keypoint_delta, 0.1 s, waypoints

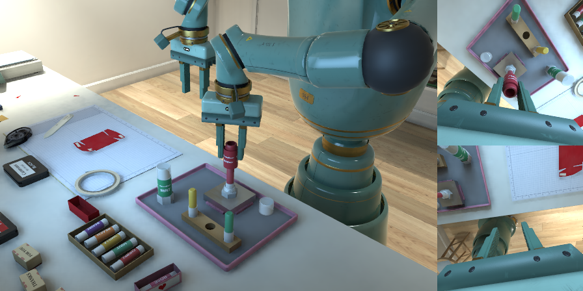R -54 386 944, 0 100 -1, -76 0 65, 48. L 29 430 728, 0 100 0, -98 0 18, 29. Camera 1297, 0 50 87, 100 -1 0

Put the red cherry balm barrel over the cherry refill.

R500500499500500501501500503 L501504501504500498492501501
